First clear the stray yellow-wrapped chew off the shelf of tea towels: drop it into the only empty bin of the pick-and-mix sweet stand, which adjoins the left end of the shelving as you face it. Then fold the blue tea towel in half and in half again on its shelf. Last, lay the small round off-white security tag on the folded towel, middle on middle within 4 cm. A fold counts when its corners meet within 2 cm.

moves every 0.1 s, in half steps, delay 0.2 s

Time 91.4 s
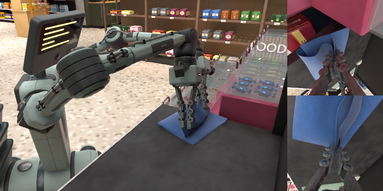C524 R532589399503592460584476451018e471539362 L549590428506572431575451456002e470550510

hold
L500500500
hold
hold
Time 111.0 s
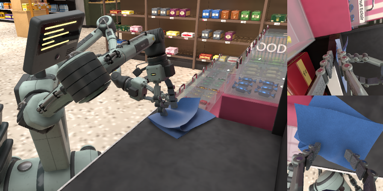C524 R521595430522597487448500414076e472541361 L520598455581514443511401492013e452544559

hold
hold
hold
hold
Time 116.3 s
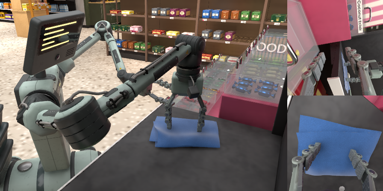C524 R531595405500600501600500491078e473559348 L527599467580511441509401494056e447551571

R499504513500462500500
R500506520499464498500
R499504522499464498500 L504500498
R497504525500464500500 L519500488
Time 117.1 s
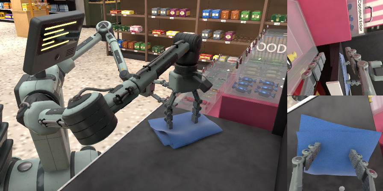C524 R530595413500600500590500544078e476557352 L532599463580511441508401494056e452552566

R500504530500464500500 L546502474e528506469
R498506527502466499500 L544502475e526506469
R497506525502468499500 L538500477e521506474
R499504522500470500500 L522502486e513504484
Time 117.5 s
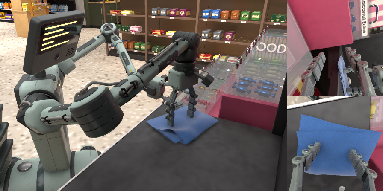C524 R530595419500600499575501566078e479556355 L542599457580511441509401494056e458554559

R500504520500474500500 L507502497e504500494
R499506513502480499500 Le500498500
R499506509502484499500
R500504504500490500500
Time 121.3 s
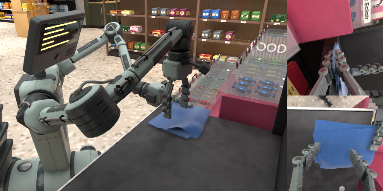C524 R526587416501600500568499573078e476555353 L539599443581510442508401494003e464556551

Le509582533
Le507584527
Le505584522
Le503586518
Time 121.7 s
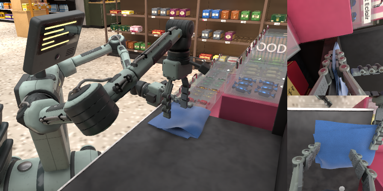C524 R526587416500600500568500574078e476555354 L539599443581510442508401494003e466573558

L500502500e502588510
Le499588507
Le497588499
Le495586493
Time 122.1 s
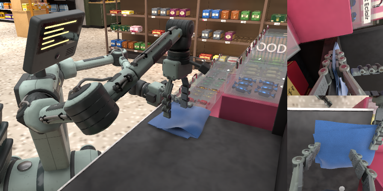C524 R526587416500600500568500574078e476555354 L539599443581510442508401494003e467592560

R499498498 Le493588488
R490498482500510500500 L499494498507500495500e497550488
R479494461500526500500 L498482494515502489500e504498494
R471488447500536500500 L496472491522502484500e509466496
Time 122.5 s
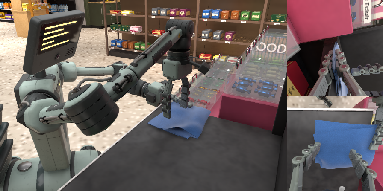C524 R525587415500600500570500572078e475555352 L539598443581510442507401493003e466607558

R469488446501538502500 L496468491525502481500e511452495
R474492453501536502500 L494466492525502481500e509448496
R476494458500536500500 L494464490525504481500e507446497
R480494467500536500500 L493464488525504481500e507446495
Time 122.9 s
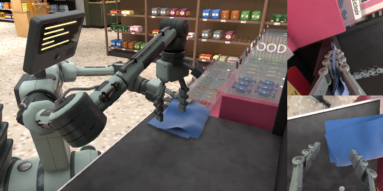C524 R519585405500600501585499553078e468558345 L539593441581509442495403478003e468598558

R485498474501536502500 L492466486524504479500e505450491
R487500479503536501500 L491464484522504480500e504448490
R488500481503536501500 L489464485522504480500
R489500483503536501500 L489462483524504479500
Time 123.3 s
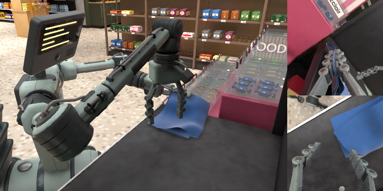C524 R515584398501600502597499524078e463561340 L537584438581507441479411459003e469587556

R489500485503536501500 L489464483525502481500
R490502482502536499500 L488462481525502481500
R490500482502536499500e483506485 L487462479524504479500
R489500483503536501500e481504486 L484460476522504480500
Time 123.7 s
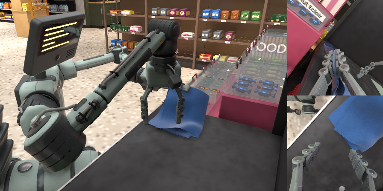C524 R513584394501600504600499499078e460564338 L534577434581506441467422446003e469575553

R489500483504536500500e481508486 L483458475522502480500
R489502483504536500500e479508487 L482458473524502479500
R490500482502536499500e483506490 L481456471524504479500
R489500483502536499500e483508490 L479454472524504479500
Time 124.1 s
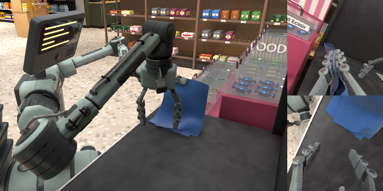C524 R510584391503600506596499472078e456566334 L531568429580504440455439435003e468563549

R489500483503536501500e483508490 L480454467523502477500
R489500485503532501500e485508491 L478454464521500478500
R493502488502524499500e486504493 L475454461522500480500
R497500493500514500500 L475456461520502481500
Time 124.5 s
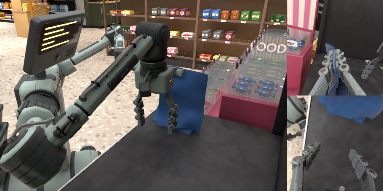C524 R508584386505600507583500444078e452568332 L526557421579501439444462426003e465550542

R499500498500506500500 L477462466517502484500
L484476478511500489500
hold
L499498498
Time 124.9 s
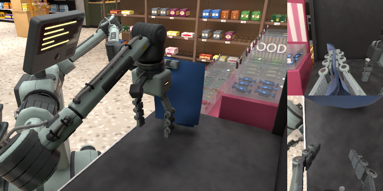C524 R507584386506600507579500439078e451568332 L522549414579500439440478423003e461540535

R500500500
L500500500502500499500
hold
hold
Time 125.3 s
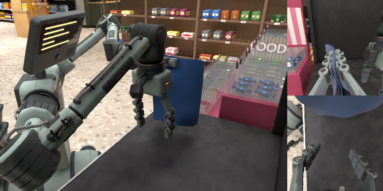C524 R507584386505600507579500439078e451568332 L521548414579500439440479422003e461539535

hold
hold
hold
hold
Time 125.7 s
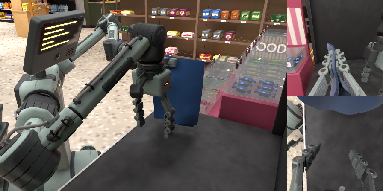C524 R507584386505600507579500439078e451568332 L521548414579500439440479422003e461539535

hold
hold
hold
hold
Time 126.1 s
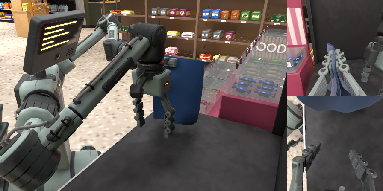C524 R507584386505600507579500439078e451568332 L521548414579500439440479422003e461539535

hold
hold
hold
hold
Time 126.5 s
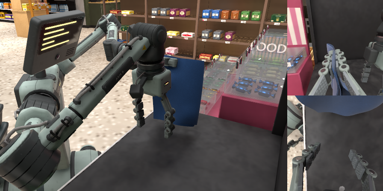C524 R507584386505600507579500439078e451568332 L521548414579500439440479422003e461539535

hold
hold
hold
hold
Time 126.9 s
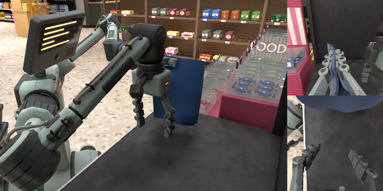C524 R507584386505600507579500439078e451568332 L521548414579500439440479422003e461539535

hold
hold
hold
hold
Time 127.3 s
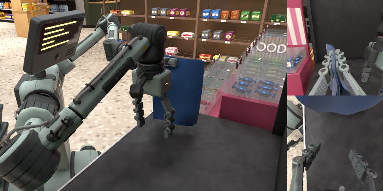C524 R507584386505600507579500439078e451568332 L521548414579500439440479422003e461539535

hold
hold
hold
hold
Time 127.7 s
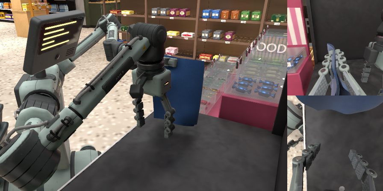C524 R507584386505600507579500439078e451568332 L521548414579500439440479422003e461539535

hold
hold
hold
hold
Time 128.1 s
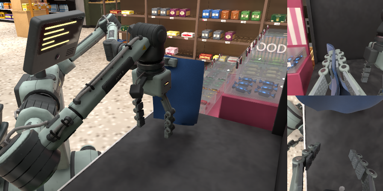C524 R507584386505600507579500439078e451568332 L521548414579500439440479422003e461539535

hold
hold
hold
hold
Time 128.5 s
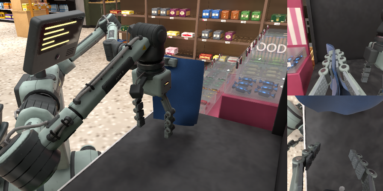C524 R507584386505600507579500439078e451568332 L521548414579500439440479422003e461539535

hold
hold
hold
hold
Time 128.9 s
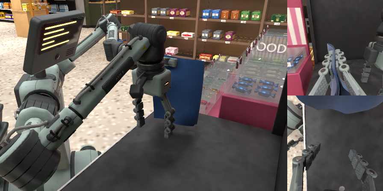C524 R507584386505600507579500439078e451568332 L521548414579500439440479422003e461539535

hold
hold
hold
hold
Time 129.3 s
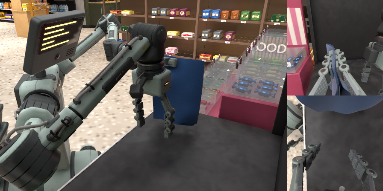C524 R507584386505600507579500439078e451568332 L521548414579500439440479422003e461539535

hold
hold
hold
hold
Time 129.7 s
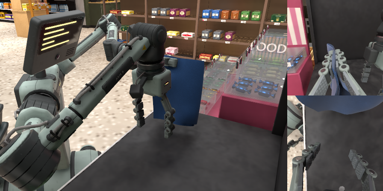C524 R507584386505600507579500439078e451568332 L521548414579500439440479422003e461539535

hold
hold
hold
hold
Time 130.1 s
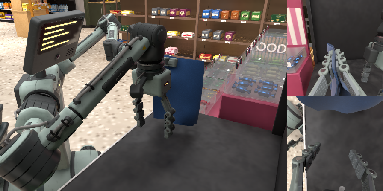C524 R507584386505600507579500439078e451568332 L521548414579500439440479422003e461539535

hold
hold
hold
hold
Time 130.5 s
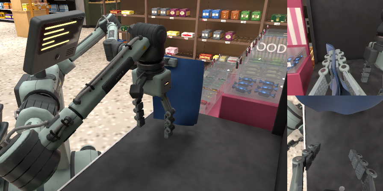C524 R507584386505600507579500439078e451568332 L521548414579500439440479422003e461539535

hold
hold
hold
hold
